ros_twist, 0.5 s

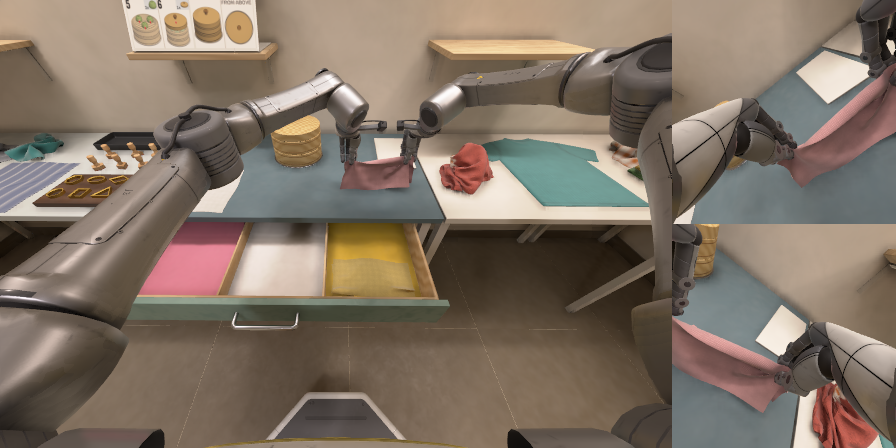R 816 -238 908, 3 -1 -100, 100 -4 3, 0, tips 18 47 133, 25 61 136, 6 60 134, -11 55 131. L 815 -52 908, 3 0 -100, -100 3 -3, 0, tips 18 -48 135, 28 -57 137, 6 -57 136, -11 -52 131. Base. Head 0 46. Camera 138 -2 1303, 69 0 -72, 0 -100 0

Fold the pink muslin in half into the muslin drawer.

right_twist: {linear: {x: -0.046, y: 0.026, z: 0.046}, angular: {x: 0.00, y: -0.01, z: 0.05}}
right_gripper: {position: 0.000}
right_thumb: {thumb_x: 0.000, thumb_y: 0.000, thumb_z: 0.000}
right_index: {index_x: 0.000, index_y: 0.000, index_z: 0.000}
right_middle: {middle_x: 0.000, middle_y: 0.000, middle_z: 0.000}
right_ring: {ring_x: 0.000, ring_y: 0.000, ring_z: 0.000}
left_twist: {linear: {x: -0.046, y: 0.020, z: 0.044}, angular: {x: 0.00, y: 0.00, z: 0.02}}
left_gripper: {position: 0.000}
left_thumb: {thumb_x: 0.000, thumb_y: 0.000, thumb_z: 0.000}
left_index: {index_x: 0.000, index_y: 0.000, index_z: 0.000}
left_middle: {middle_x: 0.000, middle_y: 0.000, middle_z: 0.000}
left_ring: {ring_x: 0.000, ring_y: 0.000, ring_z: 0.000}
cmd_vel: {linear: {x: 0.000, y: 0.000}, angular: {z: 0.000}}
head: {pan: 0.00, tilt: 0.00}
